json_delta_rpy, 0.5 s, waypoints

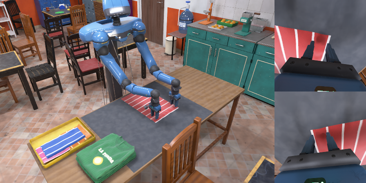R 665 -144 842, 0 0 -100, -100 1 0, 41. L 668 97 841, 0 0 -100, 100 0 0, 40. Base. Camera 1590 -1090 1981, -64 53 -56, 66 75 -3

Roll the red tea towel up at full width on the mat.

{"right": {"position": {"x": -9.0, "y": 19.2, "z": -6.1}, "rotation": {"roll": 0.0, "pitch": 0.1, "yaw": 0.0}, "grip": 0.46}, "left": {"position": {"x": -9.1, "y": -11.6, "z": -6.3}, "rotation": {"roll": -0.1, "pitch": 0.0, "yaw": 0.0}, "grip": 0.47}, "base": {"forward": 0.2, "left": 0.0, "turn_left": 0.0}}
